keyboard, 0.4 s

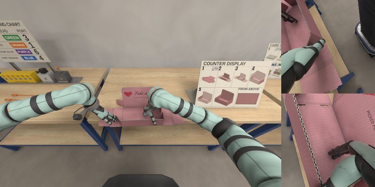R 54 482 289, 19 93 -32, -45 37 81, 81, tips 13 -10 103, 17 89 104, 3 89 105. L -219 453 252, -44 89 -14, -85 -46 -26, 24, tips 46 -87 63, 22 -121 81, 6 -128 87. Base. Head 0 37. Camera 1375, 0 70 72, 100 0 0

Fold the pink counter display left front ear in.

R> thumb 0 -1 0 middle 0 1 -1 L> d45 w17 index 0 1 1 middle -2 -1 -2
